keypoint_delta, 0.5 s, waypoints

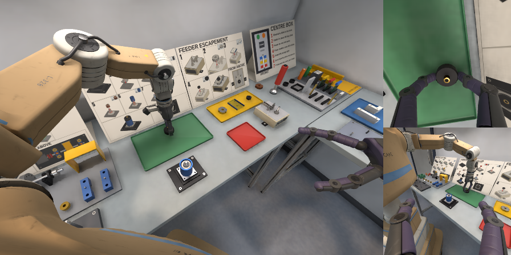R 260 287 185, -93 26 25, 27 5 96, 126, tips 0 -74 146, 0 74 147. L -105 525 477, 0 100 0, -35 0 94, 40, tips 0 28 146, 0 -28 146. Base. Camera 548, 0 74 68, 100 0 0

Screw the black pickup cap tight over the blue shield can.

R500500500500500500500500500 L500472500505501487495500514t500475490i500537484 B500500500
